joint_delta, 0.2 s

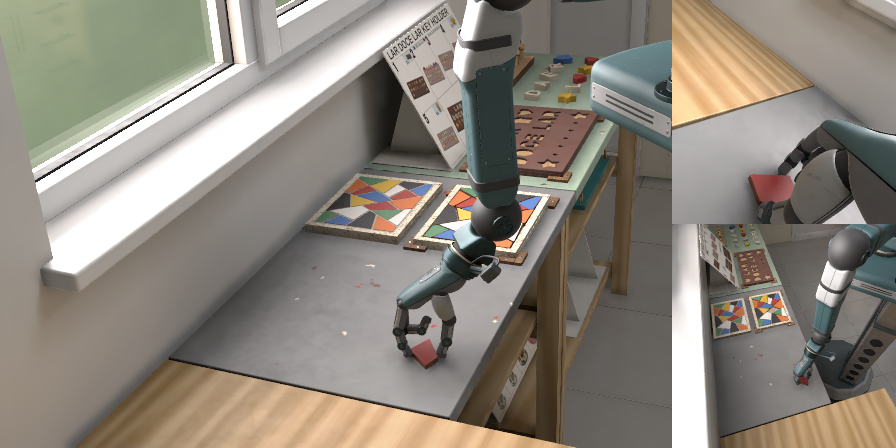R joints -77 78 106 -42 20, 139 472 16, -19 9 -98, 48 88 -1, 22, tips 15 21 124, 15 72 125, 7 43 75. Torso joints 815. Base. Camera -1030 974 866, 85 -28 -44, -34 -94 -8

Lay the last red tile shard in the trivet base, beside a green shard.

R507508504475573499t500501499i500500500m500500500 B500500500
